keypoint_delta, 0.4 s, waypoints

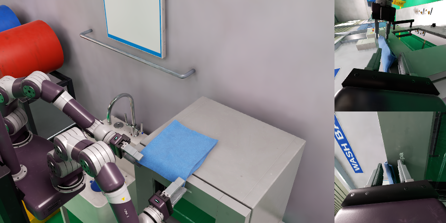R 39 903 800, 67 -21 71, 15 98 16, 42. L -112 899 922, 80 24 -55, -4 93 36, 47. Camera 2308, 0 59 81, 100 1 0

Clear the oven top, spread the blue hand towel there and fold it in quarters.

R500499500502511502499490498 L499500500502490497502510505
